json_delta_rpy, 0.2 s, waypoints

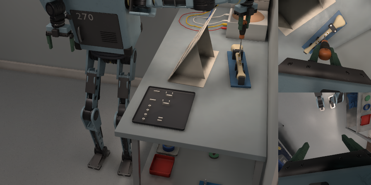R 278 -111 203, 0 0 -100, 0 100 0, 110. L -108 742 242, -1 0 -100, -70 72 1, 31. Base. Camera 1792 782 1060, -79 -26 -55, -29 96 -2

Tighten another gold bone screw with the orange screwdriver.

{"right": {"position": {"x": 0.0, "y": 0.0, "z": 0.2}}, "left": {"position": {"x": -1.0, "y": -0.1, "z": 0.0}, "rotation": {"roll": 0.0, "pitch": 0.0, "yaw": 26.0}, "grip": 0.20}, "base": {"forward": 0.1, "left": -0.1, "turn_left": 0.0}}
